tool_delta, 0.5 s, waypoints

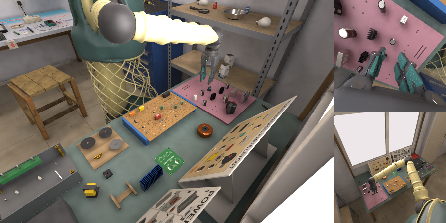R 217 540 859, 0 100 0, -81 0 58, 34. Base. Camera 629, 0 68 74, 100 0 0

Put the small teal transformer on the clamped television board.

R479486511501500522503 B500500500
